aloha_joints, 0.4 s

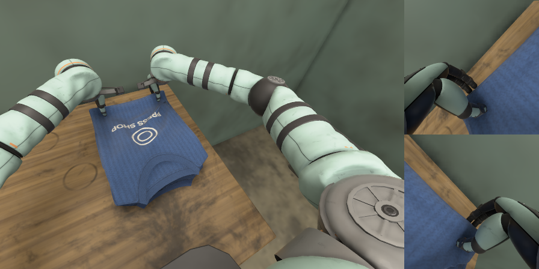R joints 77 45 -60 71 72 -74 68, 690 -191 92, 1 -1 -100, 100 -1 1, 31, tips 13 18 105, 18 61 105, 3 61 105. L joints 85 13 -53 48 60 -81 74, 692 -6 92, 1 0 -100, -100 1 -1, 31, tips 12 -18 105, 18 -61 105, 3 -61 105. Torso joints 210. Base. Head -30 42. Camera 153 -43 526, 52 -37 -77, -49 -87 8
[1.479, 0.235, -0.925, 0.838, 1.043, -1.413, 1.283, 0.39, 0.012, -0.018, 0.105, 0.018, -0.061, 0.105, 0.003, -0.061, 0.105, 1.347, 0.785, -1.050, 1.243, 1.255, -1.284, 1.179, 0.38, 0.013, 0.018, 0.105, 0.018, 0.061, 0.105, 0.003, 0.061, 0.105, 0.210, 0.000, 0.000, 0.000, -0.525, 0.732]

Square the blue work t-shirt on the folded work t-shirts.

[1.444, 0.273, -0.959, 0.951, 0.927, -1.374, 1.371, 0.55, 0.012, -0.008, 0.105, 0.018, -0.070, 0.105, 0.003, -0.070, 0.105, 1.314, 0.816, -1.045, 1.323, 1.118, -1.216, 1.244, 0.54, 0.012, 0.009, 0.105, 0.018, 0.069, 0.105, 0.003, 0.070, 0.105, 0.210, 0.000, 0.000, 0.000, -0.525, 0.732]
